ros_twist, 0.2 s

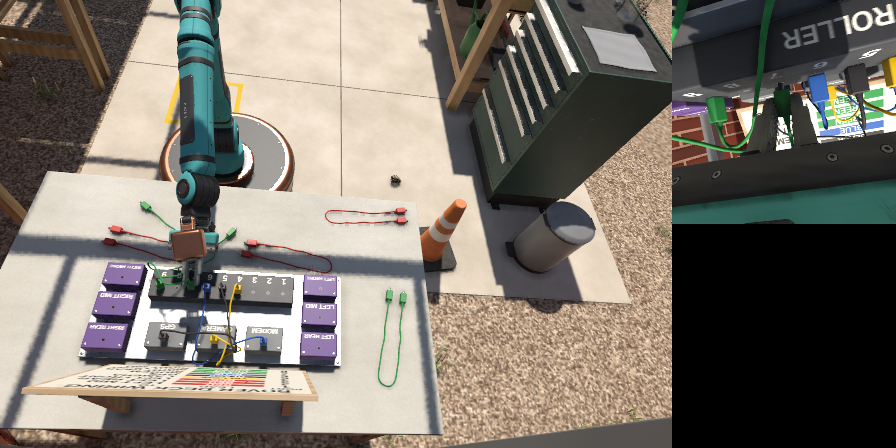R 786 176 917, 84 13 -52, -15 99 0, 16. Camera 1151 457 1889, -53 4 -85, -15 98 14

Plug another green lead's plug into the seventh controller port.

twist: {linear: {x: -0.003, y: 0.001, z: -0.022}, angular: {x: 0.00, y: 0.00, z: 0.00}}
gripper: {position: 0.000}
